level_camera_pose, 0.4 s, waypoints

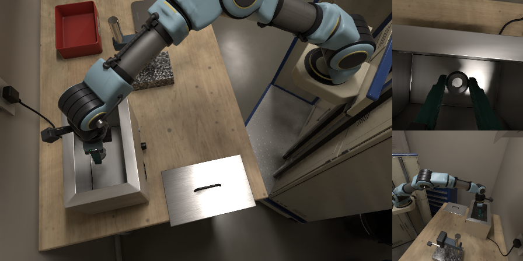R -247 665 218, -22 98 -4, -22 -1 98, 38. Camera 800, 2 92 39, 100 -3 0
R438666304478598496478499598038

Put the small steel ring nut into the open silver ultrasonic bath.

R437680304479598496478499597026
